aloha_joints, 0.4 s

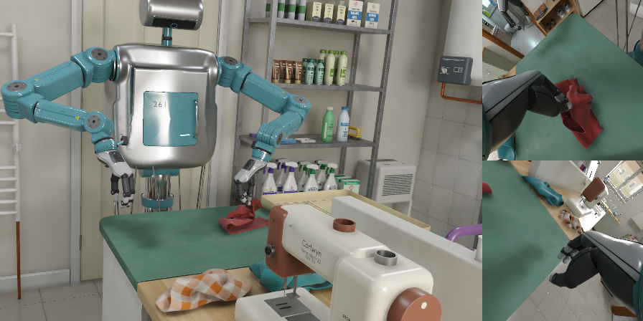R joints 51 61 -68 113 42 -54 43, 465 -252 982, 0 0 -100, 96 29 0, 36, tips 15 22 124, 21 72 126, 4 72 126. L joints 62 46 -81 99 78 -59 -29, 419 170 941, -5 22 -98, -20 95 22, 0, tips 14 -45 123, 21 -44 123, 3 -52 127. Torso joints 427. Base. Camera 1821 -576 1417, -87 44 -21, 44 90 7
[1.076, 0.794, -1.407, 1.728, 1.360, -1.023, -0.499, 0.00, 0.014, -0.045, 0.123, 0.021, -0.044, 0.123, 0.003, -0.052, 0.127, 0.891, 1.060, -1.195, 1.977, 0.726, -0.935, 0.747, 0.37, 0.015, 0.022, 0.124, 0.021, 0.072, 0.126, 0.004, 0.072, 0.126, 0.427, 0.000, 0.000, 0.000]

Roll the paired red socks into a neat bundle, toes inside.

[0.995, 0.910, -1.373, 1.718, 1.517, -0.877, -0.722, 0.00, 0.019, -0.075, 0.107, 0.018, -0.027, 0.115, 0.005, -0.039, 0.119, 0.888, 1.058, -1.196, 1.975, 0.722, -0.933, 0.749, 0.37, 0.015, 0.021, 0.125, 0.021, 0.072, 0.126, 0.004, 0.072, 0.125, 0.429, 0.000, 0.000, 0.000]
